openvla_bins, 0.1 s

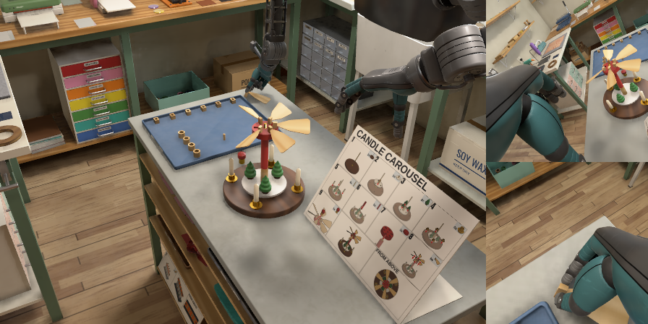R 24 -293 1998, -59 75 29, 33 -11 94, 6, tips 15 32 124, 15 61 126, 6 44 74, -10 40 66. L 253 -87 969, -13 74 66, 77 49 -40, 96, tips 15 12 123, 21 -106 124, 4 -106 125, -13 -107 122. Base. Camera 956, -1 -81 -58

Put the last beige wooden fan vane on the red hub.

128 128 128 128 128 128 2 128 129 128 129 126 128 128 128 128 128 128 128 128 128 128 128 128 128 255 128 128 128 128 128 128 128 128 128 128 128 128 128 128 128
